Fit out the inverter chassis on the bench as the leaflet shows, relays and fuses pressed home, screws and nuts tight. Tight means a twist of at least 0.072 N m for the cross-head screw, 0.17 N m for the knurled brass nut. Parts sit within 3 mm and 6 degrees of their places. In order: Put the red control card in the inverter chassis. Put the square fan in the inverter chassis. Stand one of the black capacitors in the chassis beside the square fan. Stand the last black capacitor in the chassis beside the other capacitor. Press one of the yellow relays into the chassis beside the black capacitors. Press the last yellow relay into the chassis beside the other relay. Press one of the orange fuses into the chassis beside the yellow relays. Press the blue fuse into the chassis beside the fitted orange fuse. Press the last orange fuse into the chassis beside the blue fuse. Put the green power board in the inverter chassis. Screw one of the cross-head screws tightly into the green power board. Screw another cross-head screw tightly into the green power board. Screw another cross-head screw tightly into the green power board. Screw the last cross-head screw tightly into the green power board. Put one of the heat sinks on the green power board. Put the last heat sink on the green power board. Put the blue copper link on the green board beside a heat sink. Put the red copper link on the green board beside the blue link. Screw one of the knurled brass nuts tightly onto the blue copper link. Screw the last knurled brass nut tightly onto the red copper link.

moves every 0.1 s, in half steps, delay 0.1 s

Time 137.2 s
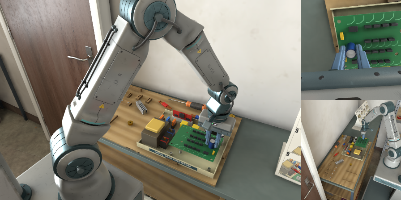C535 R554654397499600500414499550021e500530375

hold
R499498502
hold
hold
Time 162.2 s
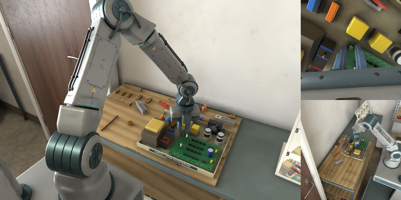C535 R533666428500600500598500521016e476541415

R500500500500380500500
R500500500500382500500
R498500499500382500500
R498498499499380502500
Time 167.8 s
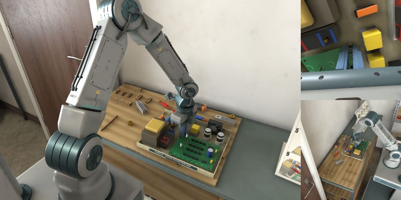C535 R533668428501600500575499566008e481540411

R500498500500620500500
R500498500500620500500e462524540
R500498500500618500500
R500498500500618500500
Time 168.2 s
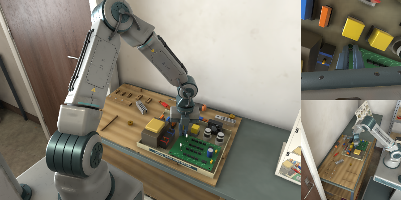C535 R533668427500600500599500483008e474544419

R500498500500620500500
R500498500498612499500
R500498500499570497500
hold
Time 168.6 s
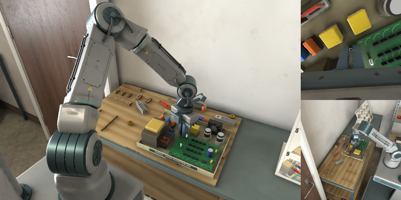C535 R533668427500600499555499416007e468550426

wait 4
R502496501
hold
hold
R503496499500500500514
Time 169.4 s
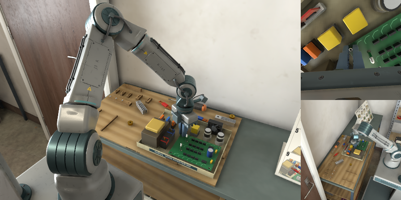C535 R533668427501600499551499414007e467551426

R503496499500500500509
hold
hold
R497498501500474500500
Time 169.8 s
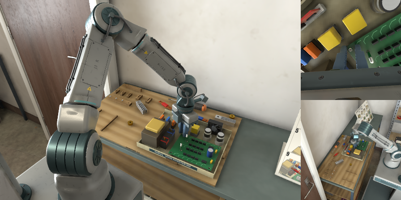C535 R534668427501600499551499414016e467551426

R497490501500426500500
R500488500500392500500
R501494498500382500500
R501498498500382500500
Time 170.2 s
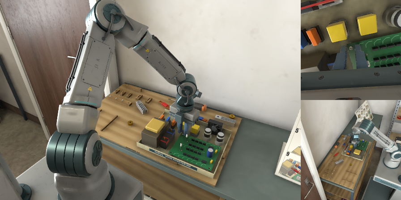C535 R533666427501600500585499447016e470546422

R500500500499382502500
R500500500499380502500
R500500500500380500500
R500500500500380500500
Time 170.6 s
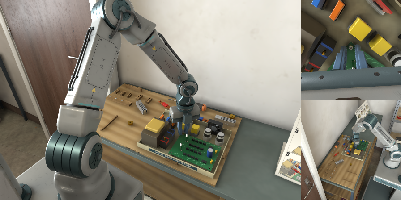C535 R533666428500600500595500532016e477541414

R500500500500382500500e528486470
R500498500500382500500
R500498500499380502500
R500500500499380502500
